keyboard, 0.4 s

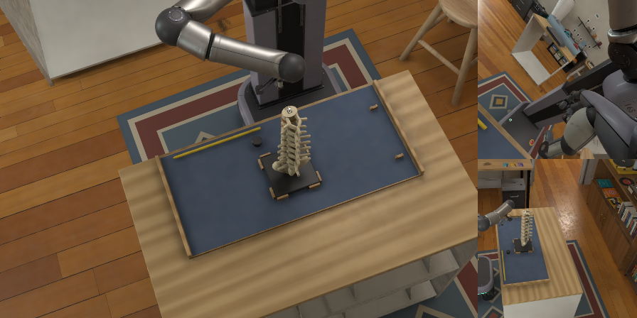R -16 1477 945, 0 100 1, -34 -1 94, 30, tips 13 10 91, 13 69 91, 5 36 62, -8 34 55. Base. Camera 2475, -7 90 43, 100 7 0

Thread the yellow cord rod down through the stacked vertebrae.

> d2 r3 w1 x1 B 0 -41 0.0
